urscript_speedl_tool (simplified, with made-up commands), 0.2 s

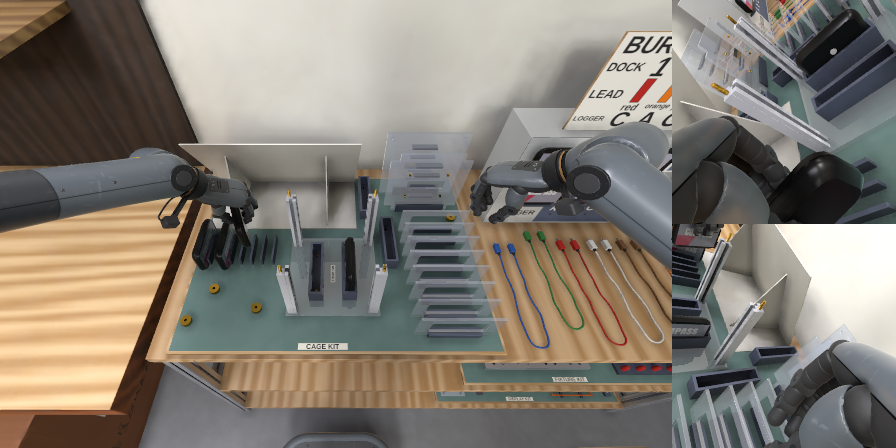R 291 451 387, 0 100 0, -64 0 77, 13, tips 17 32 124, 25 61 125, 6 61 125, -14 62 121. L -230 564 467, -8 98 19, -96 -2 -29, 16, tips 17 -29 123, 25 -61 125, 6 -61 124, -14 -59 121. Base. Head -1 52. Camera 715, 0 78 62, 100 0 0

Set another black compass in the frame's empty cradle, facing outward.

right: speedl(in_tool([0.000, 0.000, 0.000, 0.00, 0.00, 0.00]), a=5)
right: rq_move(221)
right: set_thumb([0.000, 0.000, 0.000])
right: set_index([0.000, 0.000, 0.000])
right: set_middle([0.000, 0.000, 0.000])
right: set_ring([0.000, 0.000, 0.000])
left: speedl(in_tool([-0.042, -0.017, -0.118, -0.21, 0.01, -0.91]), a=5)
left: rq_move(253)
left: set_thumb([0.000, 0.000, 0.000])
left: set_index([0.000, 0.000, 0.000])
left: set_middle([0.000, 0.000, 0.000])
left: set_ring([0.000, 0.000, 0.000])
set_base([0.000, 0.000, 0.00])
set_head([0.00, 0.00])
